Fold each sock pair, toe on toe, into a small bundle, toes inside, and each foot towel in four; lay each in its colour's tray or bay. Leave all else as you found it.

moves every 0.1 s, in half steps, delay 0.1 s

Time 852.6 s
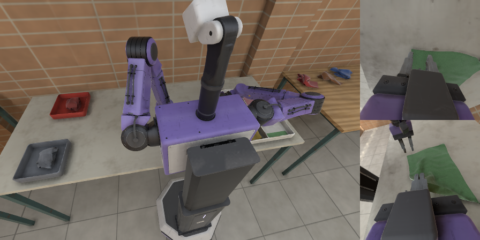C550 R546687433414548481479500598002e652634390 L486714405502600498471503596036e469577390

L507506495
hold
hold
hold
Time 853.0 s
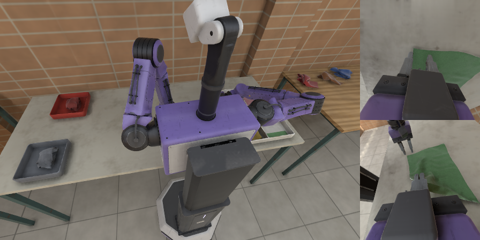C550 R546687433414548481479500598002e652634390 L487715404500600498470502595036e474578390

hold
hold
L500500500500538500500
L500500500500576500500
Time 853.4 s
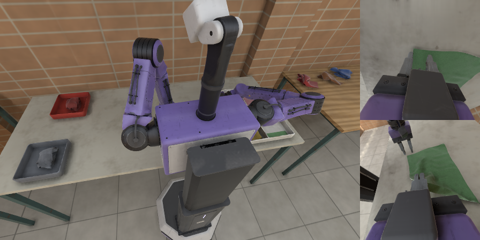C550 R546687433414548481479500598002e652634390 L487715404501600498471502596036e474578390

L500498500500606500500
L500498500500614500500
L500498500500614500500
L500500500500614500500
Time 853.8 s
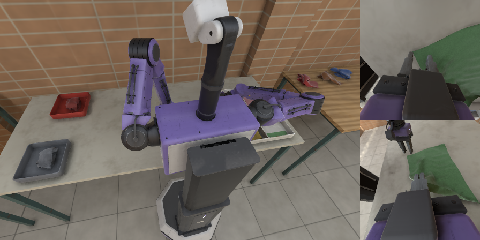C550 R546687433414548481479500598002e652634390 L487715404500600498531502595036e470578391

L500500500500614500500
L500500500500614500500e449512512
L500500500500614500500
L498500501500614500500e437520515
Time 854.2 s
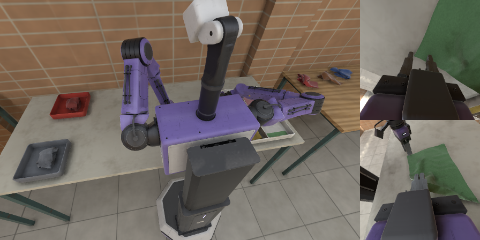C550 R546687433414548481479500598002e652634390 L487715404499600499589502545036e461581394

L500500500500614500500
R500500500 L500500500500614500500e438526512
L502500499500614500500
L502500499500614500500
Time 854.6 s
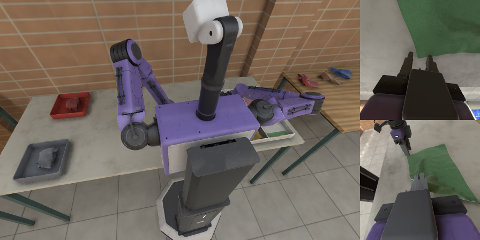C550 R546687433414548481479500598002e652634390 L487715405499600500599501486036e453584396

L502500499500614500500e451526507
L500500500500614500500
L499502498500614500500
L497500499500608500500e465522504
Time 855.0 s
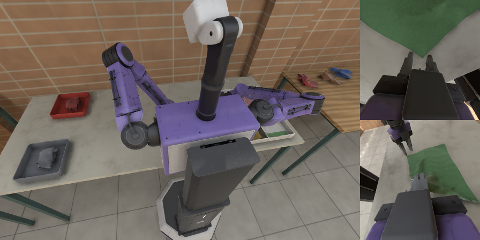C550 R546687433414548481479500598002e652634390 L487715405499600501560501420036e442589397

L498500501500576500500
hold
L500500500
hold
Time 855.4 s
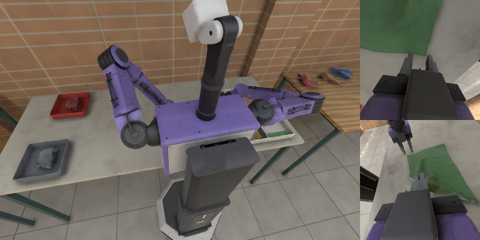C550 R546687433414548481479500598002e652633390 L487715405500600501531501405036e439591397

hold
L502508499500500500503
L502516499500500500495
L503524501
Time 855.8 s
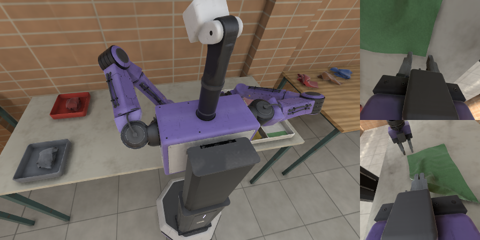C550 R546687433414548481479500598002e652633390 L487716405500600501530501405031e440592398

L501524502
L500524500
L500520500
L499518498
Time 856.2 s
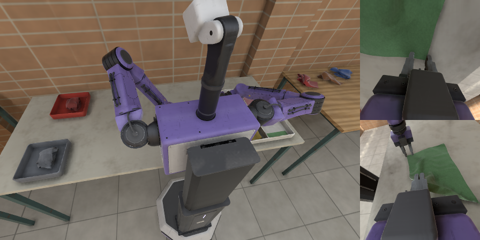C550 R546687433414548481479500598002e652633390 L487720405500600501530501405031e442595401

L498516501
L498512501
L500508500
hold
